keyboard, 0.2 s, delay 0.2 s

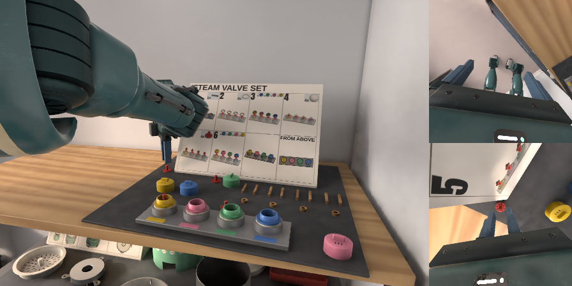R -152 271 830, 0 100 1, 41 1 -91, 23. L -595 85 495, 0 100 0, 96 0 28, 110. Base. Camera 1141, 0 26 97, 100 1 0

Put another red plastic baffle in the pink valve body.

R> f3 w1 x5
